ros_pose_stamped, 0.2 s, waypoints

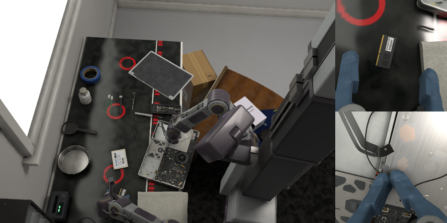R 369 -259 33, 5 -11 -99, -92 -40 0, 0. L 542 95 108, -3 -55 -84, -100 7 0, 72. Base. Camera 301 486 1491, 7 -53 -85, -98 -20 4
right_pose: {position: {x: 0.3687, y: -0.2589, z: 0.0329}, orientation: {x: 0.836, y: -0.546, z: 0.052, w: 0.034}}
right_gripper: {position: 0.0000}
left_pose: {position: {x: 0.5424, y: 0.0948, z: 0.1079}, orientation: {x: 0.654, y: -0.701, z: 0.196, w: 0.208}}
left_gripper: {position: 0.0720}
base: {forward: 0.0000, left: 0.0000, turn_left: 0.000}

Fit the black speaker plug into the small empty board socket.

right_pose: {position: {x: 0.3687, y: -0.2589, z: 0.0328}, orientation: {x: 0.837, y: -0.544, z: 0.052, w: 0.033}}
left_pose: {position: {x: 0.5422, y: 0.0955, z: 0.1077}, orientation: {x: 0.655, y: -0.699, z: 0.197, w: 0.207}}
